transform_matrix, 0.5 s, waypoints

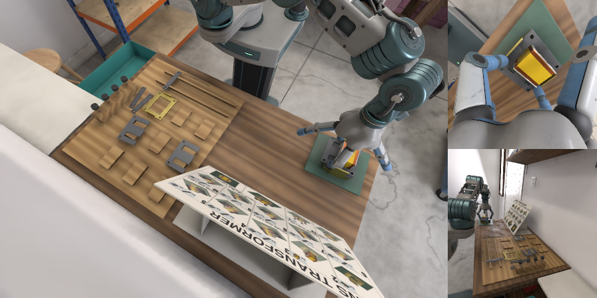R 369 487 67, 1 1 -100, 100 4 1, 79, tips 0 -49 157, 126 0 136, 0 49 158, -112 0 148. Base. Camera 758 335 617, -37 -21 -91, -51 86 1
matrix: -0.039 0.999 0.012 0.369 0.999 0.039 0.011 0.487 0.010 0.012 -1.000 0.067; gripper: 0.079; thumb: 0.000 -0.049 0.157; index: 0.126 0.000 0.136; middle: 0.000 0.049 0.158; ring: -0.112 0.000 0.148
base: 0.000 0.000 0.000

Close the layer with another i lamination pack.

matrix: -0.039 0.999 0.002 0.369 0.999 0.039 0.003 0.452 0.003 0.002 -1.000 0.069; index: 0.124 0.000 0.138; middle: 0.000 0.049 0.157; ring: -0.121 0.000 0.140
